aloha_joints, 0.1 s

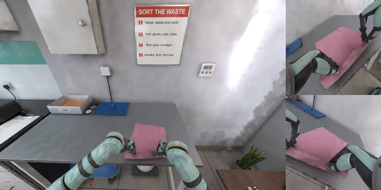R joints 15 9 -25 120 39 -110 82, 415 -73 49, -2 31 -95, 99 -13 -6, 0, tips 12 31 106, 15 42 105, 3 43 106. L joints 27 26 -34 114 61 -102 82, 414 63 39, -21 -27 -94, -97 15 18, 0, tips 12 -33 106, 19 -45 106, 3 -46 106. Torso joints 333. Base. Head 1 27. Camera 108 3 599, 87 2 -50, 2 -100 0
[0.479, 0.448, -0.602, 1.987, 1.073, -1.780, 1.436, 0.00, 0.012, -0.033, 0.106, 0.019, -0.045, 0.106, 0.003, -0.046, 0.106, 0.259, 0.159, -0.435, 2.098, 0.689, -1.922, 1.439, 0.00, 0.012, 0.031, 0.106, 0.015, 0.042, 0.105, 0.003, 0.043, 0.106, 0.333, 0.000, 0.000, 0.000, 0.025, 0.473]

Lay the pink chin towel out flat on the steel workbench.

[0.519, 0.440, -0.593, 1.938, 1.150, -1.827, 1.456, 0.00, 0.015, -0.057, 0.097, 0.016, -0.030, 0.100, 0.004, -0.039, 0.102, 0.330, 0.149, -0.392, 2.037, 0.858, -2.073, 1.546, 0.00, 0.015, 0.055, 0.096, 0.016, 0.029, 0.100, 0.004, 0.036, 0.102, 0.332, 0.000, 0.000, 0.000, 0.027, 0.474]
